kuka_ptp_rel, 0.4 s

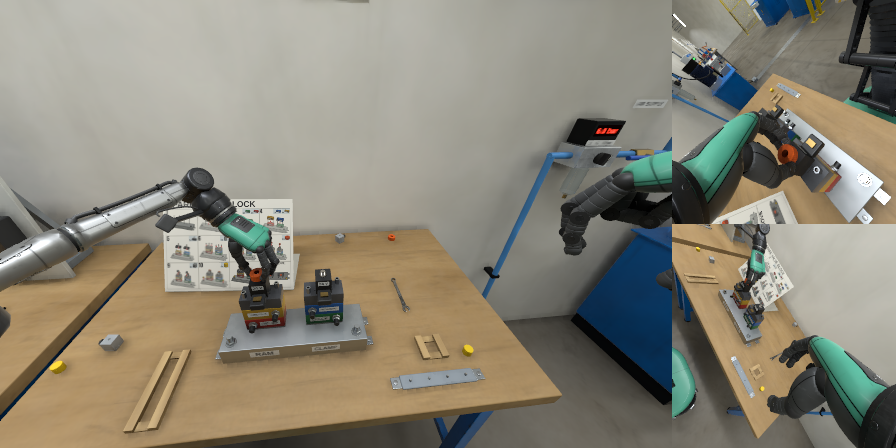R joints 131 106 -79 132 115 -95 4, 271 -327 445, -1 -1 -100, 86 50 -1, 54, tips 15 13 124, 24 81 125, 6 81 125, -10 40 66, -21 39 60. L joints 86 33 -82 63 121 -85 -81, 534 123 225, -2 -1 -100, 33 94 -2, 23, tips 14 -28 124, 23 -67 125, 6 -66 125, -10 -43 56, -22 -41 51. Torso joints 320. Base. Camera 115 -10 600, 85 -10 -52, -11 -99 1

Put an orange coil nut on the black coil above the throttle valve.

R: PTP_REL {A1 -0.05, A2 0.01, A3 -0.04, A4 0.25, A5 -0.06, A6 0.12, A7 0.16}
R: GRIP(54.1)
L: PTP_REL {A1 0.49, A2 9.77, A3 -2.66, A4 15.37, A5 -4.32, A6 17.40, A7 24.22}
L: GRIP(27.0)
L: SET_thumb({thumb_x -2.4, thumb_y 28.5, thumb_z 9.1})
L: SET_index({index_x 1.0, index_y -16.3, index_z 4.8})
L: SET_middle({middle_x 0.0, middle_y -13.2, middle_z 4.1})
SET_torso({t1 1.0})
